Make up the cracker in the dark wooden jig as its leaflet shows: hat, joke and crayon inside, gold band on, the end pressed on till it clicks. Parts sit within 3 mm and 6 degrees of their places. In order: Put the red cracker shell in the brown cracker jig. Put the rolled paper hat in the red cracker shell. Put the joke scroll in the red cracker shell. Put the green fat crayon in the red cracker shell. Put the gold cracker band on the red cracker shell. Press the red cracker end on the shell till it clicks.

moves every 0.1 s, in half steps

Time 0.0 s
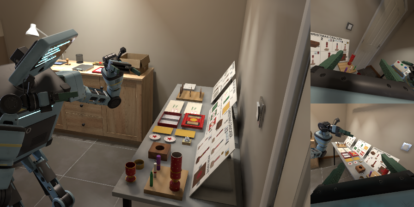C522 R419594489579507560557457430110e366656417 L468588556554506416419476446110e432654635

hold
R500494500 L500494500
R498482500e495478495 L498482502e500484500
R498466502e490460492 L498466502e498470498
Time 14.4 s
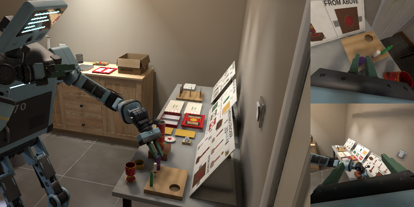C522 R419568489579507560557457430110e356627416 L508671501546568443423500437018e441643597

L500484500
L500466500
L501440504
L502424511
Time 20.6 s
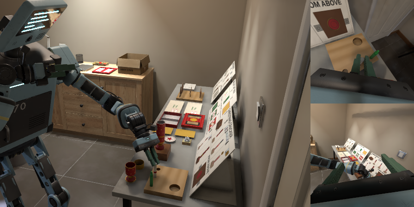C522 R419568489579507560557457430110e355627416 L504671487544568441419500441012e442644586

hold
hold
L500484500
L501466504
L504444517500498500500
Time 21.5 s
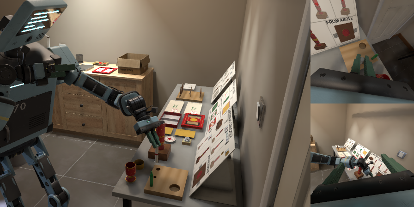C522 R419568489579507560557457430110e355627416 L506651498548568444424501435012e446637594

L513422572500486502500
L514422570500486500500
L512424570500486500500
L513426574500486500500
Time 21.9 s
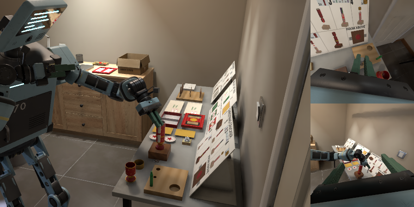C522 R419568489579507560557457430110e355627416 L509634514553568449431500428012e447630604

L512432576500486500500
L513446585500486500500
L514462587502486500500
L512482568502490500500
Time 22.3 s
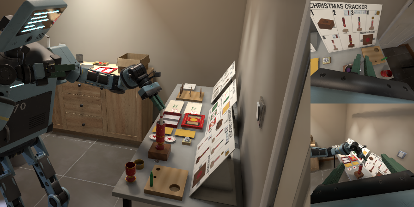C522 R419568489579507560557457430110e355627416 L511622532558568455439500421012e446623615

L507494544500494500500
L504500521
hold
hold
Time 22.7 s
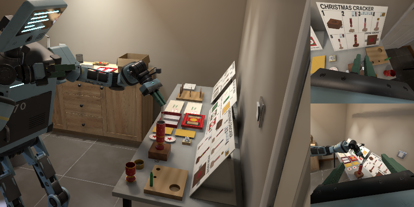C522 R419568489579507560557457430110e355627416 L512621538560568457441500419012e445621620

L498514500
L498528500
L500546498500498500500
L503558497
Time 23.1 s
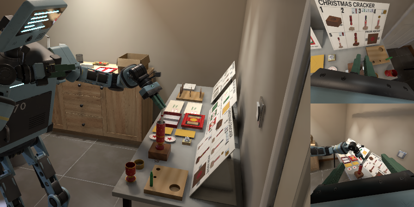C522 R419568489579507560557457430110e355627416 L512627538560568457442500419012e443623621

L500566498
L500566500
L500552500
L500536500
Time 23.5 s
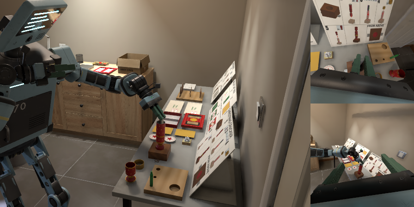C522 R419568489579507560557457430110e355627416 L512640537560568457442500419012e440628623

L500520500
L500508500500500500538
hold
L500498500
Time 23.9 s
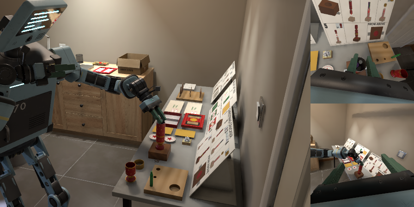C522 R419568489579507560557457430110e355627416 L512643537560568457442500419033e439628623

hold
hold
hold
L498492491500502500500
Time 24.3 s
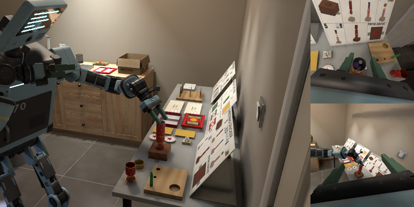C522 R419568489579507560557457430110e355627416 L512643537560568457442500419050e439628623

L495488476500504500500
L489500447500508500500
L483516419500514500494
L478532403500522500500
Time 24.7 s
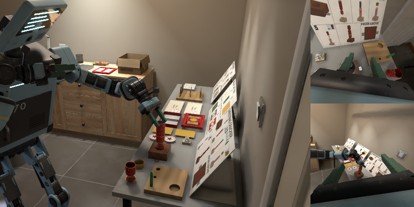C522 R419568489579507560557457430110e355627416 L510643526557568453437500423049e442631615

L477542399500526500500
L477546399500526500500
L477548399498528500495
L477548399498528500500
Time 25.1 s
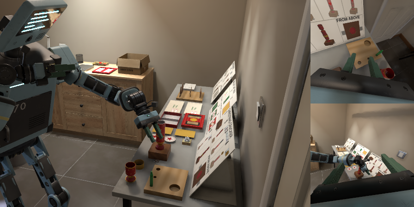C522 R419568489579507560557457430110e355627416 L505653504546568443422500437039e444638600

L476546401500526500500
L474546402500526500500
L475542409498526500500
L482532433498520500500
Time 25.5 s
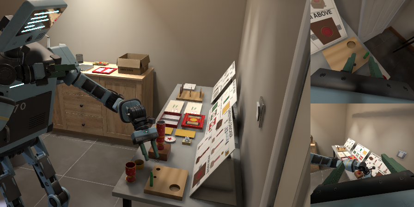C522 R419568489579507560557457430110e355627416 L500663482534568435411500454039e444641585

L489520457500512500500
L494510480
hold
hold
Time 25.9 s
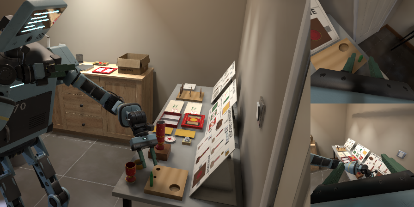C522 R419568489579507560557457430110e355627416 L498666477530568433409500459039e444641580

L502500500
hold
L500502498500500500496
L501508496
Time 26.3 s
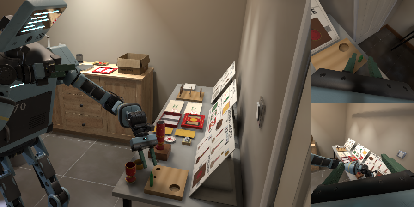C522 R419568489579507560557457430110e355627416 L498666476530568433409500459035e444641579

L504516493
L507528487
L508534481
L506530483
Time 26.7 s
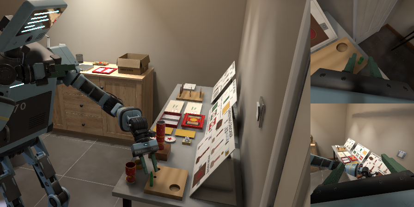C522 R419569489579507560557457430110e355627416 L500672473530568433409500459035e443642576

L504520491500500498473
L501510496
L500502498
hold
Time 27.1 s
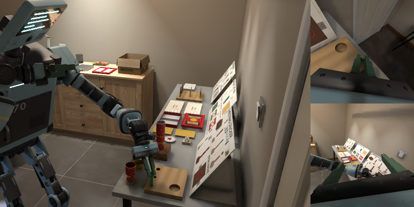C522 R419568489579507560557457430110e355627416 L500674472531568433409501459012e443642574

hold
hold
L500484502
L501466504
L504448517500498500500
